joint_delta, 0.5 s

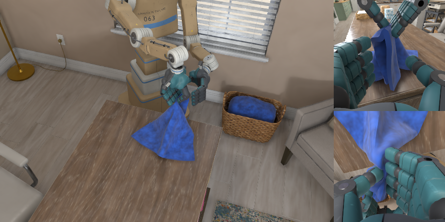R joints 82 15 32 17 -111 160, 723 -189 1006, -2 -2 -100, -87 -50 2, 2, tips 0 -26 178, 43 2 182, 14 2 182, -14 2 182, -43 2 182. L joints 32 -4 81 64 -56 29, 681 -92 950, 49 -86 -14, -87 -50 0, 67, tips 0 48 181, 43 -45 184, 14 -45 184, -14 -45 184, -43 -45 184. Torso joints 467. Camera 1728 -751 2145, -61 31 -73, 45 89 0

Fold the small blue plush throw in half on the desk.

R500500501500500501498t500519493i500492496m500492496r500492496l500492496 L500500500500500500501t500500500i500500500m500500500r500500500l500500500
